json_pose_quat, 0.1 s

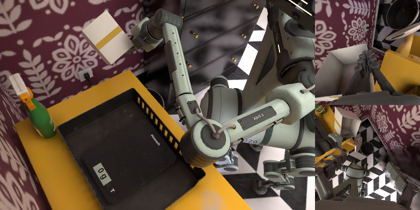R 480 -125 1165, 33 8 -94, 2 -100 -8, 116. L 608 47 880, 57 -31 -76, -70 31 -65, 2. Camera 426 675 1466, 6 -57 -82, -99 -16 4
{"right": {"position": [0.480, -0.125, 1.165], "rotation": [0.039, -0.985, -0.002, -0.169], "gripper": 0.116}, "left": {"position": [0.608, 0.047, 0.880], "rotation": [0.169, -0.505, 0.790, -0.303], "gripper": 0.002}}

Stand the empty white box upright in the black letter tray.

{"left": {"position": [0.602, 0.084, 0.913], "rotation": [0.121, -0.558, 0.743, -0.350], "gripper": 0.000}}
